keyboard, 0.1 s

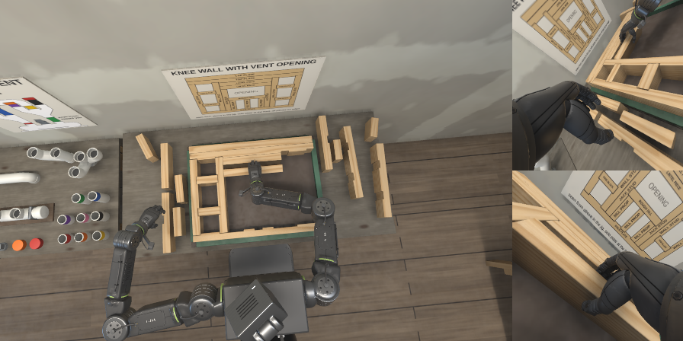R -29 1381 285, -4 96 29, -12 -29 95, 49, tips 12 8 104, 17 70 105, 3 69 106, -11 70 102, -23 72 92. L -424 1211 37, 1 100 0, -40 0 -92, 48, tips 13 -9 104, 18 -70 105, 3 -69 105, -10 -70 102, -23 -72 92. Base. Camera 1460, 0 98 20, 100 0 0

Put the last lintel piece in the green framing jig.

R> r2 s1 ring 1 0 0
